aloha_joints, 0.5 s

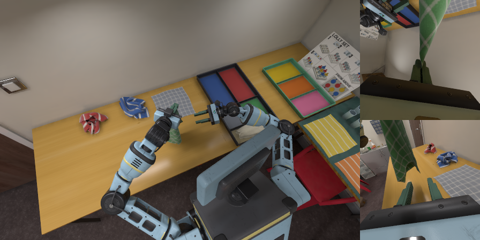R joints 117 47 -75 100 -54 35 -41, 592 -61 990, 25 92 -30, 96 -26 0, 38. L joints 142 42 -70 101 -94 52 -156, 601 77 1195, 65 -68 -34, 72 69 0, 2. Torso joints 291. Base. Camera 181 274 1943, 41 -22 -89, -41 -91 4
[2.474, 0.729, -1.224, 1.766, -1.647, 0.899, -2.726, 0.02, 2.038, 0.815, -1.314, 1.748, -0.951, 0.609, -0.707, 0.35, 0.291, 0.000, 0.000, 0.000]

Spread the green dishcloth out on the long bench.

[2.474, 0.729, -1.223, 1.765, -1.645, 0.898, -2.729, 0.00, 2.003, 0.660, -1.269, 1.598, -0.906, 0.683, -0.811, 0.30, 0.291, 0.000, 0.000, 0.000]
